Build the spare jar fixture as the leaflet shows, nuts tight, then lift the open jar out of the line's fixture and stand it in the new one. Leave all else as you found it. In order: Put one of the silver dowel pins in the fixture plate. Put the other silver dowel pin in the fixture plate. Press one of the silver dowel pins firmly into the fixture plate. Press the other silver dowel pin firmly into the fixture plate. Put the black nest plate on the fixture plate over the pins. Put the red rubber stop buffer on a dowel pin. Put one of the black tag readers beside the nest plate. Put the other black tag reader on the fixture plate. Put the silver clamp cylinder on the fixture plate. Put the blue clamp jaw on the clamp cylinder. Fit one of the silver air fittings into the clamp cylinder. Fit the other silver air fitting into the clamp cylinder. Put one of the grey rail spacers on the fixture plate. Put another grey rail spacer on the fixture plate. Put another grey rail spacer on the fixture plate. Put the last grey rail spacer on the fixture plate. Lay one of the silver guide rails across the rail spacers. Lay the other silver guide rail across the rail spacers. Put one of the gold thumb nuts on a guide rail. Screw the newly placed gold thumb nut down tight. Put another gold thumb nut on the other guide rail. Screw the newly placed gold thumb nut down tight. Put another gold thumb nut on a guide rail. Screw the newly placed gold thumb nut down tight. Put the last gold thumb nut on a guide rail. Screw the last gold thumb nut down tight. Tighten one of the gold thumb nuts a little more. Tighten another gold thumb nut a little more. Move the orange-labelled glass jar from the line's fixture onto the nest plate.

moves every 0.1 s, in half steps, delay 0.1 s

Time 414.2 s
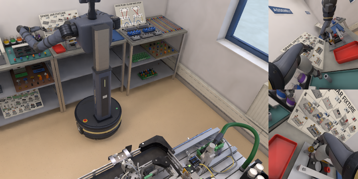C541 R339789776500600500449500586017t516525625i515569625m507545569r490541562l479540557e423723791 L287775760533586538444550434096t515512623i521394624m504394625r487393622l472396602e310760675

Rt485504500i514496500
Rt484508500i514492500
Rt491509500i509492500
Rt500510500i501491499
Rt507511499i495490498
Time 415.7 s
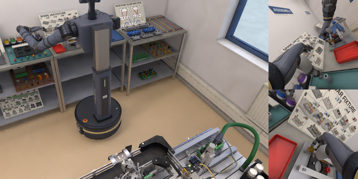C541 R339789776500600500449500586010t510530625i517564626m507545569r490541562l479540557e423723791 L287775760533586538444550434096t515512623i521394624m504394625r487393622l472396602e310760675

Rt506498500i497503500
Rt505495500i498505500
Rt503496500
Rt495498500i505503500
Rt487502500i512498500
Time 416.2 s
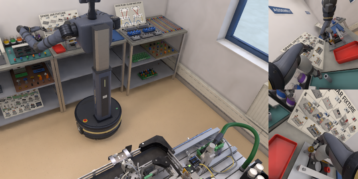C541 R339789777500600500450500586017t514525625i516569626m507545569r490541562l479540557e423723791 L287775760533586538444550434096t515512623i521394624m504394625r487393622l472396602e310760675

Rt484507500i516494500
Rt488509499i512492499
Rt497509500i504491499
Rt505510499i497490498
Rt508510499i493489497
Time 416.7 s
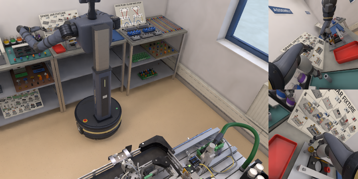C541 R339789777500600500450500586002t500535625i530559625m507545569r490541562l479540557e423723791 L287775760533586538444550434096t515512623i521394624m504394625r487393622l472396602e310760675

Rt509506500i495493498
Ri495494498
Rt509505500i495494498
Rt510505499i494494498
Rt511505498i493494497
Rt513505498i493494497
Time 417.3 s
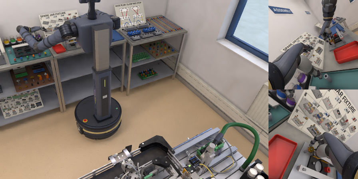C541 R339789776500600500449500586003t502534625i525560626m507545569r490541562l479540557e423723791 L287775760533586538444550434096t515512623i521394624m504394625r487393622l472396602e310760675

Rt514506498i493493497
Rt514507498i495492497
hold
Rt508497500i497502500
Rt508495500i498506500
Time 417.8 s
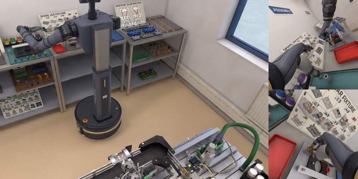C541 R339789777500600500450500586008t509531624i516563625m507545569r490541562l479540557e423723792 L287775760533586538444550434096t515512623i521394624m504394625r487393622l472396602e310760675

Rt507494500
Rt499497500i503504500
Rt490500500i510500500
R502500501t484505500i514495500
Rt485508500i514493500
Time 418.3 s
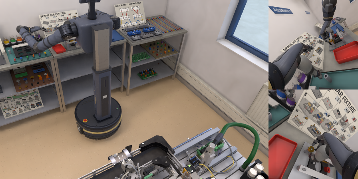C541 R339789776500600500450500586016t509525624i521568625m507545569r490541562l479540557e423723791 L287775760533586538444550434096t515512623i521394624m504394625r487393622l472396602e310760675

Rt493509500i507492499
Rt501510500i499491499
Rt508511500i494489498
Rt509507500
Rt508505500i495493498
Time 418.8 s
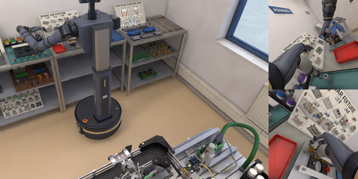C541 R339789777500600500450500586001t501536625i529559625m507545569r490541562l479540557e423723791 L287775760533586538444550434096t515512623i521394624m504394625r487393622l472396602e310760675

Rt509505500
Rt509504499i494494497
Rt511504499i494494497
Rt513505498i493494497
Rt513505498i493494497
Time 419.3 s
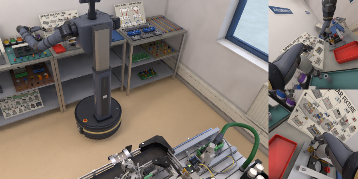C541 R339789777500600500449500586004t503534624i524561625m507545569r490541562l479540557e423723791 L287775760533586538444550434096t515512623i521394624m504394625r487393622l472396602e310760675

Rt514506498i493493497
hold
Rt510506499
Rt509502500i500497500
Rt508495501i499504501
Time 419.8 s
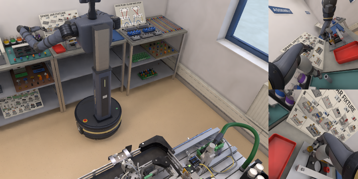C541 R340789777500600500450500586005t508533624i515562625m507545569r490541562l479540557e423723792 L287775760533586538444550434096t515512623i521394624m504394625r487393622l472396602e310760675

Rt508492501i499507501
hold
Rt502497500
Rt499498500
Ri501501500
